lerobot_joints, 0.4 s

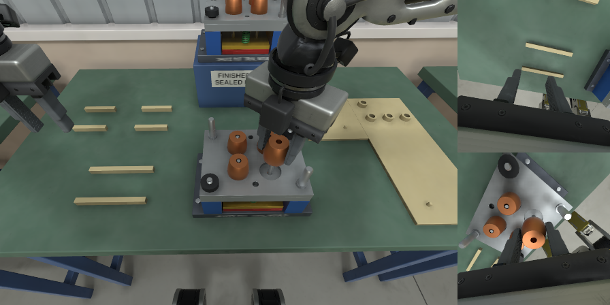R joints 115 31 -104 122 -72 79 126, 329 -77 157, 0 0 -100, -63 -77 0, 40. L joints 129 68 -120 118 -75 89 45, 370 300 173, 0 0 -100, 0 -100 0, 43. Torso joints 382. Base. Head 0 52. Camera 115 0 420, 62 0 -79, 0 -100 0
{"right_j1.pos": 114.9, "right_j2.pos": 31.1, "right_j3.pos": -103.6, "right_j4.pos": 121.9, "right_j5.pos": -72.1, "right_j6.pos": 79.0, "right_j7.pos": 125.9, "right_grip.pos": 36, "left_j1.pos": 128.7, "left_j2.pos": 68.4, "left_j3.pos": -120.1, "left_j4.pos": 117.6, "left_j5.pos": -75.0, "left_j6.pos": 89.5, "left_j7.pos": 45.3, "left_grip.pos": 39, "t1.pos": 382.3, "forward.pos": 0.0, "left.pos": 0.0, "turn_left.pos": 0.0, "pan.pos": 0.1, "tilt.pos": 52.0}

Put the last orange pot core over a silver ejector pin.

{"right_j1.pos": 114.4, "right_j2.pos": 30.9, "right_j3.pos": -103.9, "right_j4.pos": 122.0, "right_j5.pos": -72.8, "right_j6.pos": 78.5, "right_j7.pos": 126.2, "right_grip.pos": 27, "left_j1.pos": 128.7, "left_j2.pos": 68.5, "left_j3.pos": -120.1, "left_j4.pos": 117.6, "left_j5.pos": -75.0, "left_j6.pos": 89.5, "left_j7.pos": 45.3, "left_grip.pos": 39, "t1.pos": 382.4, "forward.pos": 0.0, "left.pos": 0.0, "turn_left.pos": 0.0, "pan.pos": 0.0, "tilt.pos": 51.9}
